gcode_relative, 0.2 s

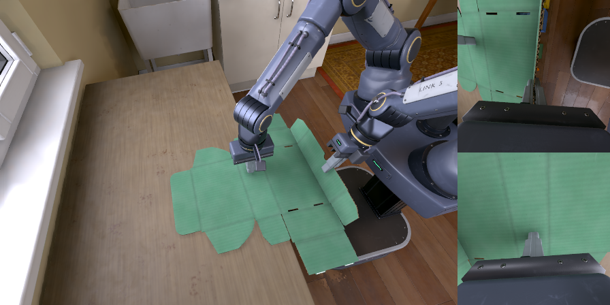R 551 -24 15, 0 0 -100, 100 1 0, 0. L 341 45 34, 39 0 -92, -92 -1 -39, 2. Base. Camera 673 332 612, -10 -58 -81, -97 24 -5

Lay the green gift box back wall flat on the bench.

T2 G91 G1 X1.5 Y0.0 Z-12.2 A0.0 B-0.9 C-0.1 S0.2
